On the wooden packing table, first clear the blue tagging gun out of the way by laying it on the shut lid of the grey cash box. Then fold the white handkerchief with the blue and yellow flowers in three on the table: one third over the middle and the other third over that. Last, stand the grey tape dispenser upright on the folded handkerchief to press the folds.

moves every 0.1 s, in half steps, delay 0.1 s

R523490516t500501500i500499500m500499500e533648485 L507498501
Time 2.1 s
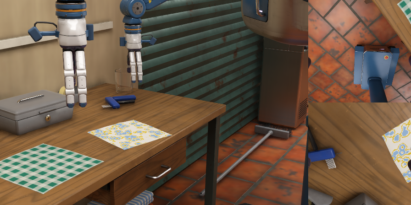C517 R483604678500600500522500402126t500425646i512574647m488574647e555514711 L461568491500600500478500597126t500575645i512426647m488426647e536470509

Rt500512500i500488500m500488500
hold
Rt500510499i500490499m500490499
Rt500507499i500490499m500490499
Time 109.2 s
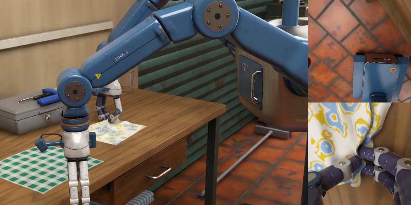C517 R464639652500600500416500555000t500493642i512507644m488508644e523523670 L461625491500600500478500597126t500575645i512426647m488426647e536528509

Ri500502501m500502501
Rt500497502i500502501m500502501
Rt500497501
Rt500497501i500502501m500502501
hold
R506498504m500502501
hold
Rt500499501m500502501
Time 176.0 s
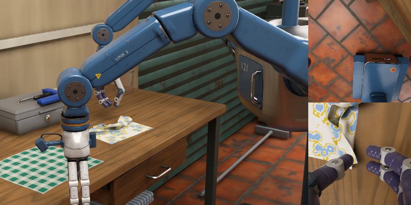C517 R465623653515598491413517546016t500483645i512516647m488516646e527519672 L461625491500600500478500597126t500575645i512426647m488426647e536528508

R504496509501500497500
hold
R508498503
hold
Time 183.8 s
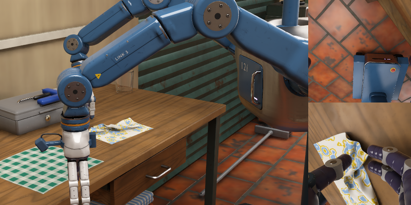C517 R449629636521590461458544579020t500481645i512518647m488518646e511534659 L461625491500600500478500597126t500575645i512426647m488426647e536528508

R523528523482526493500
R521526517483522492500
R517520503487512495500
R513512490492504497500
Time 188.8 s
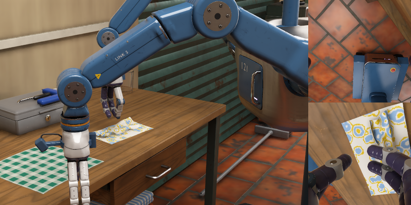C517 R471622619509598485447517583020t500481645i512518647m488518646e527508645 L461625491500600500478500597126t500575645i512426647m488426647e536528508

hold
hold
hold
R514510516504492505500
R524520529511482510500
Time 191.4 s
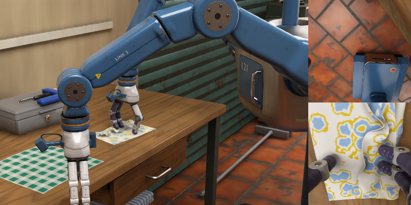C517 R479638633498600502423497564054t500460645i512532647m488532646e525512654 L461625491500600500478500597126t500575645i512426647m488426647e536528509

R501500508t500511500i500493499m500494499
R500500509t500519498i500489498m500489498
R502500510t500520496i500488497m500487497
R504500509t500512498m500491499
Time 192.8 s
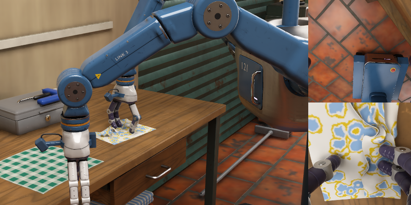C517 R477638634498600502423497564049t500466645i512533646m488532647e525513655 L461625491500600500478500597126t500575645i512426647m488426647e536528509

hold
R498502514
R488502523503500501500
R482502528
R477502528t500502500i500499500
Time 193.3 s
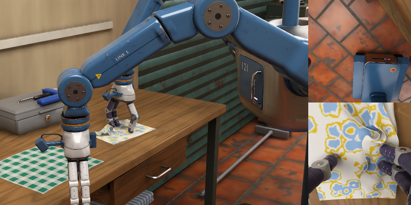C517 R475638637498600502423497564054t500462646i512533646m488532647e524514658 L461625491500600500478500597126t500575645i512426647m488426647e536528509

R475502528t500503500
R475502528t500504500
R476502530t500504500
R477502528t500505500
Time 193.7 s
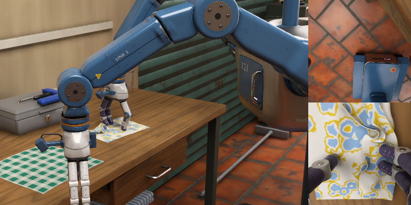C517 R469638641498600502423497564052t500463646i512533646m488532647e523517661 L461625491500600500478500597126t500575645i512426647m488426647e536528508

R481502526
R486502522t500504500
R493502514
R500498509t500503500
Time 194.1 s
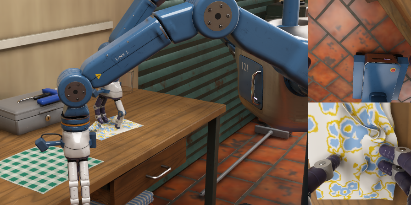C517 R465638645498600502423497564049t500466646i512533646m488532647e522519663 L461625491500600500478500597126t500575645i512426647m488426647e536528508

R502476505
R502450499501498502500
R494446481500488500500t500499500
R484458463499478498500t500498500
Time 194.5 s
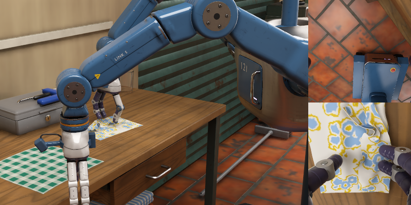C517 R463632644497600502422497563047t500469646i512533646m488532647e524517663 L461625491500600500478500597126t500575645i512426647m488426647e536528509

R477472458498474496500
R479482461498474496500
R484488470497480499500
R490490478497484499500
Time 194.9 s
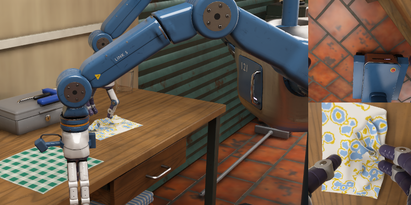C517 R458626635500600501412499547048t500467646i512533646m488532647e522513651 L460625491500600500478500597126t500575645i512426647m488426647e536528509

R495492489
hold
hold
hold
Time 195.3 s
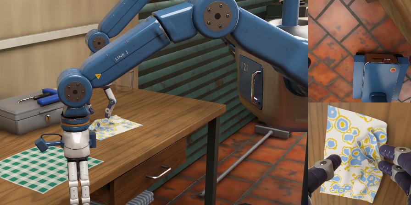C517 R457626632500600500409500542048t500467646i512533646m488532647e521513647 L461625491500600500478500597126t500575645i512426647m488426647e536528509

hold
hold
R507500506500488500500t500513500i500488500m500488500
R505502507501476502500
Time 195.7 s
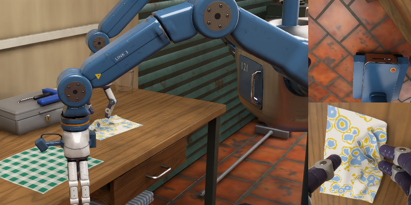C517 R457626632500600500408500539043t500470646i512530646m488530647e521513648 L461625491500600500478500597126t500575645i512426647m488426647e536528509

R506502508501470502500t500508500i500488500m500488500
R508504508501468502500t500505500i500495500m500495500
R508504508501466502500t500502499i500499500m500499500
R506504508502466504500t500506498i500498499m500497499
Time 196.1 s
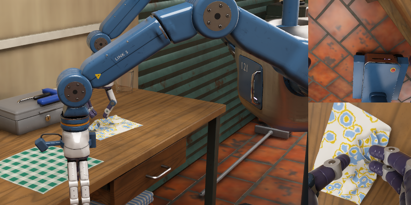C517 R457627633499600500402499519023t500480646i512520647m488519647e522513649 L461625491500600500478500597126t500575645i512426647m488426647e536528508

R506504508500466504500t500501500i500498500m500499500
R507504510499466503500m500499500
R507504510501466502500
R508506508501468502500
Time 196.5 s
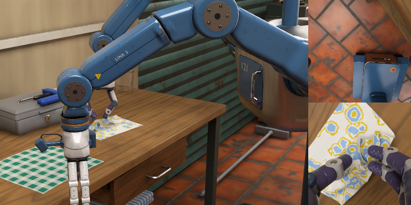C517 R458628634496600499401496490020t500481646i512518646m488518646e522514651 L461625491500600500478500597126t500575645i512426647m488426647e536528508

R508504508501470502500
R506504508501474502500
R506504508501480502500
R508510508501484502500
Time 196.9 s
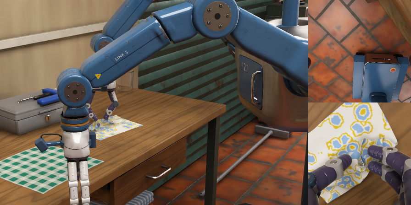C517 R458630635495600498404495472020t500481646i512518646m488518646e522514653 L461625491500600500478500597126t500575645i512426647m488426647e536528508

R507516506501490502500
R506520504
R504522505
R504524505
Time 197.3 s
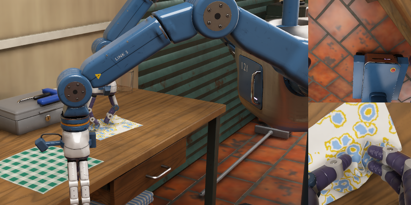C517 R458634635495600498406494466020t500481646i512518646m488518646e521516653 L461625491500600500478500597126t500575645i512426647m488426647e536528508

R506522504
R506518504500500500500
R504508505
R504502505
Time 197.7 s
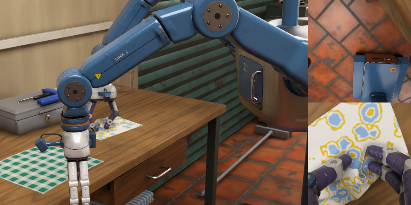C517 R458638635495600498406494465020t500481645i512518646m488518646e518519652 L461625491500600500478500597126t500575645i512426647m488426647e536528508

hold
Rt500499500
Rt500493500i500506500m500506500
R499502503t500478500i500518500m500518500
R494502501499500503500t500474499i500518500m500518500
R496502500t500475499i500513500
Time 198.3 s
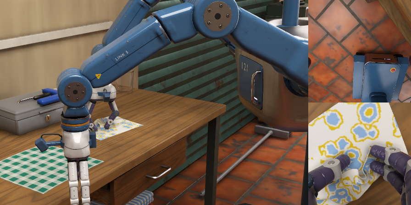C517 R457638635495600498406494466031t500476645i512524647m488524647e518519652 L461625491500600500478500597126t500575645i512426647m488426647e536528509

R500502500t500482499
R501502502
R499502503502502499500t500495501i500499500m500499500
R499502503t500508502i500495500m500495500
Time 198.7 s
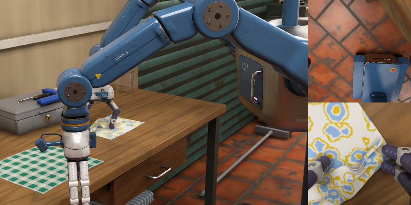C517 R456638634494600498406494465067t500452644i512537647m488537647e517519651 L461625491500600500478500597126t500575645i512426647m488426647e536528509

R498502501500500500500t500517501i500490499m500491499
R498502501t500525498i500486497m500486497
R496504502t500521498i500488498m500488498
R498502501t500512498i500492499m500492499
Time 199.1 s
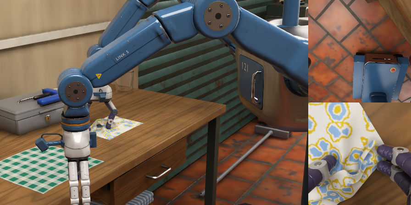C517 R455638634495600499406495465045t500465645i512528646m488528645e516520649 L461625491500600500478500597126t500575645i512426647m488426647e536528509

R501500502t500504500i500495500m500495500
Rt500500501i500497501m500497501
Ri500499501m500499501
Rt500498502m500500501
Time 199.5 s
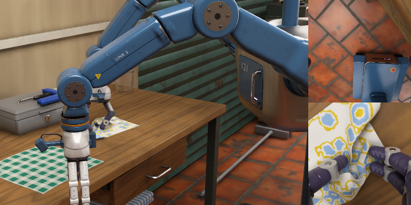C517 R454638634495600498406495465026t500476643i512519645m488519645e516520648 L461625491500600500478500597126t500575645i512426647m488426647e536528509

R503500503i500500501
Rm500500501
Rt500498501
hold
R504500505
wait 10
Rt500497501i500502500m500502500
Rt500491501i500510501m500509501
Rt500486501i500518500m500517500
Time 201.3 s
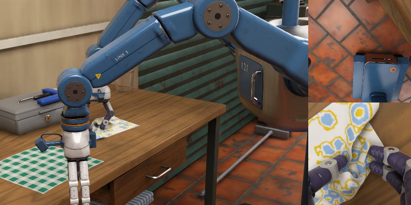C517 R453638634495600498406494465027t500475644i512520646m488520646e516520648 L461625491500600500478500597126t500575645i512426647m488426647e536528508

R506500504t500485501i500518500m500518500
Rt500486501
Rt500489501
Rt500491500
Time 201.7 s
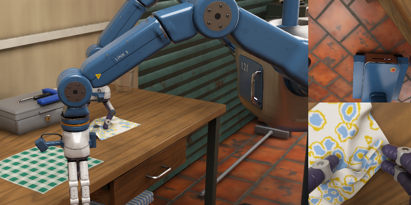C517 R453638634495600498406494465058t500463645i512538647m488538647e516520648 L461625491500600500478500597126t500575645i512426647m488426647e536528509

Rt500493500
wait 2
Rt500502500i500498500m500498500
Rt500507500i500495500m500495500
Rt500510500i500493500m500493500
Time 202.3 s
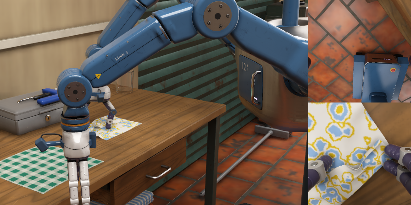C517 R453638634495600498406495465067t500456645i512539646m488540647e516520648 L461625491500600500478500597126t500575645i512426647m488426647e536528509

hold
Rt500506500i500496500m500496500
Rt500504500i500497500m500497500
hold
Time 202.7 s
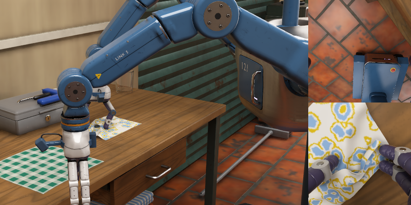C517 R454638634495600498406495465050t500465645i512532647m488532647e516520648 L461625491500600500478500597126t500575645i512426647m488426647e536528508

Ri500498500m500498500
hold
R504486505
R504462505i500501500m500501500
R508448503500488500500t500500501i500502500m500502500
R513450505502464499500
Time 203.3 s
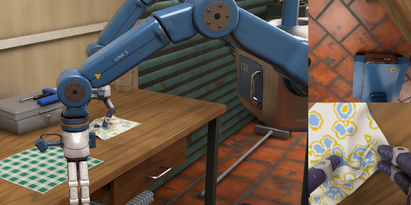C517 R453633634495600498407494464048t500467645i512531647m488531647e519517650 L460625491500600500478500597126t500575645i512426647m488426647e536528509

R518464507504444498500
R521482508504434498500i500501500
R521492508503430497500
R519492509505430496500
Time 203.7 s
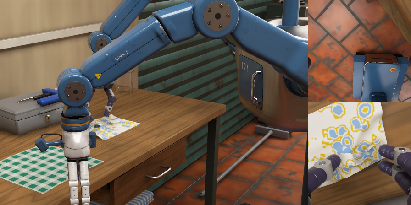C517 R457627634497600498430496428049t500466646i512533647m488533647e522514652 L461625491500600500478500597126t500575645i512426647m488426647e536528509

R521492508505430498500
R522492506504430498500
R523494507504430498500
R524496509502430499500
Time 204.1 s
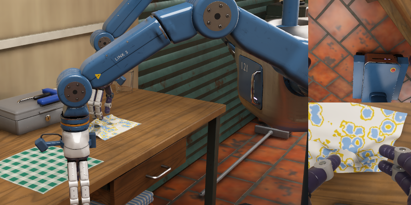C517 R460626635499600499470499405049t500466646i512533647m488533647e524513652 L461625491500600500478500597126t500575645i512426647m488426647e536528509

R527498508502428499500
R528498509502428499500
R528498509502430499500
R528498509502432499500
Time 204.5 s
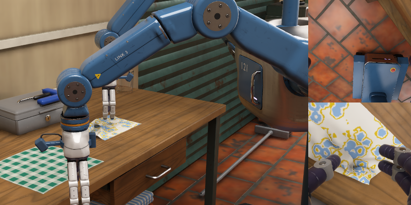C517 R464626636499600500523500403049t500466646i512533647m488533647e526511655 L461625491500600500478500597126t500575645i512426647m488426647e536528509

R528498509500432500500
R526498508500440500500
R524498509502448499500
R521498508502456499500
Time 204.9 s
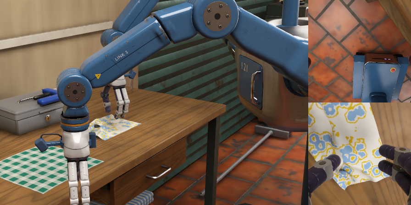C517 R469626637499600499566500425049t500466646i512533647m488533647e529510659 L461625491500600500478500597126t500575645i512426647m488426647e536528509

R516498506501470497500
hold
R507498506500498500500
hold
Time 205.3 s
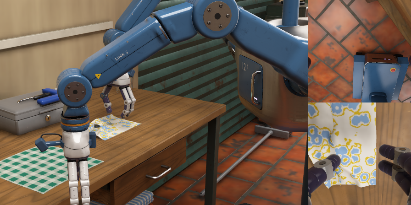C517 R471626637500600500582500443049t500466646i512533647m488533647e530510660 L461625491500600500478500597126t500575645i512426647m488426647e536528509

hold
R504518505
R503538503
R501544502
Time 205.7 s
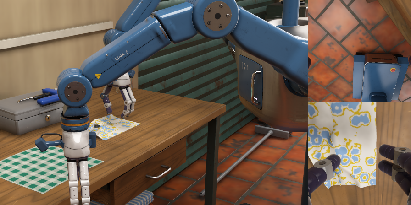C517 R472627637500600500582500443049t500466646i512533647m488533647e529511661 L461625491500600500478500597126t500575645i512426647m488426647e536528508

R502536504
R506526504
R509518505
R507516506
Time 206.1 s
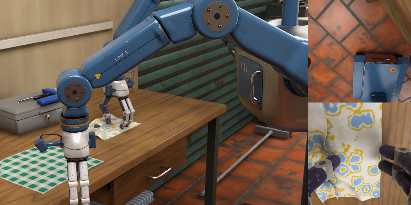C517 R471636637500600500582500443049t500466646i512533647m488533647e524515658 L461625491500600500478500597126t500575645i512426647m488426647e536528509

R504514505
R506508504
hold
hold
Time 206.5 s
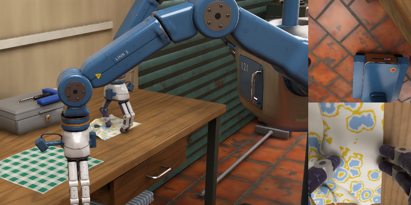C517 R471638637500600500582500443049t500466646i512533647m488533646e522516658 L461625491500600500478500597126t500575645i512426647m488426647e536528509

Rt500500499
Rt500506499i500495500m500496500
Rt500505500
Rt500505500m500496500
Rt500504500i500495500m500496500
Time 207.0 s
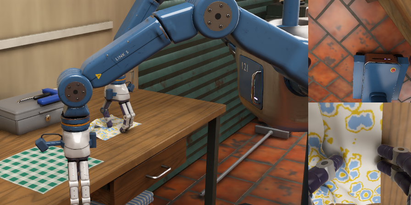C517 R471638637500600499582500443043t500470645i512530646m488530646e522516658 L461625491500600500478500597126t500575645i512426647m488426647e536528509

Rt500505500i500495500m500496500
Rm500496500
Rt500504500i500495500m500496500
Rt500504500i500495500m500496500
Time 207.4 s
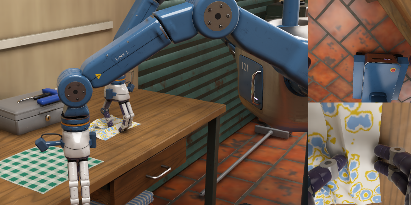C517 R471638637500600500582500443034t500475645i512526646m488526646e522516658 L461625491500600500478500597126t500575645i512426647m488426647e536528509

Rt500504500i500495500m500496500
Rt500504500i500495500m500502500
Rt500504500i500495500
Rt500504500i500495500
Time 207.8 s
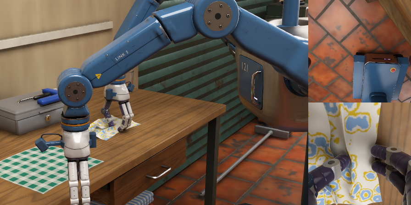C517 R471638637500600500582500443026t500480645i512521646m488525646e522516658 L461625491500600500478500597126t500575645i512426647m488426647e536528509

Rt500504500
Rt500504500i500495500
Rt500504501m500501501
Rt500499501i500496501
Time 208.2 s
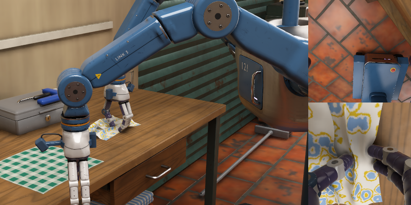C517 R471638637500600500582500443020t500484645i512517646m488526646e522516658 L461625491500600500478500597126t500575645i512426647m488426647e536528509

Ri500495500
Ri500495500
Rt500498500i500494500m500501500
Ri500495500
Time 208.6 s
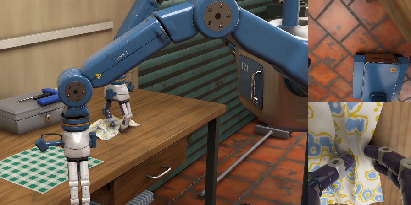C517 R471638637500600500582500443018t500484645i512512647m488526647e522516658 L461625491500600500478500597126t500575645i512426647m488426647e536528509

Ri500495500
Ri500495500
Ri500495500
Ri500495500
